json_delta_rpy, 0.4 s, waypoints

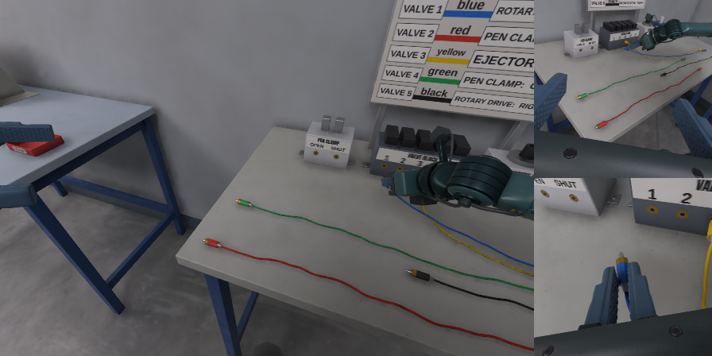R 559 -289 920, 77 11 -63, 15 -99 1, 12. L 336 255 1131, 44 -87 -23, -90 -44 -6, 110. Base. Head 0 38. Camera 116 0 1278, 79 0 -62, 0 -100 0

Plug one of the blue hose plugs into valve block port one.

{"right": {"position": {"x": 24.4, "y": -6.0, "z": -2.4}, "rotation": {"roll": -0.5, "pitch": -0.1, "yaw": -17.6}, "grip": 0.00}, "left": {"position": {"x": 0.1, "y": 0.1, "z": -0.1}}, "base": {"forward": -0.1, "left": -0.1, "turn_left": 0.0}}
